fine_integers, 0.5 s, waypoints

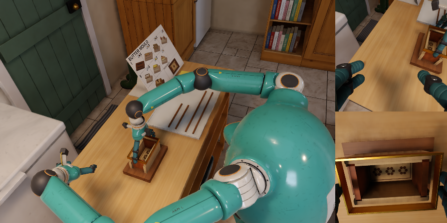R 503 124 925, 0 -2 -100, 18 -98 1, 126, tips 0 -80 142, 12 77 145, -12 77 144. L 568 390 1058, 36 -61 -70, -87 -50 0, 81, tips 0 49 145, 12 -49 147, -12 -49 147. Base. Camera -61 648 1855, 44 -57 -69, -83 -56 -7
50255,12356,92459,31146,2747,-48,12610,0,-7999,14249,1151,7685,14464,-1151,7733,14440,56794,39034,105760,22445,-12987,9378,8077,0,4930,14529,1151,-4852,14681,-1152,-4862,14682,0,0,0

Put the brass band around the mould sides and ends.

50246,12405,91242,31141,2752,-43,12449,0,-6688,14754,1152,6565,14879,-1151,6898,14765,56782,39030,105770,22444,-12988,9380,8121,0,4941,14530,1152,-4886,14681,-1152,-4793,14685,0,11,1
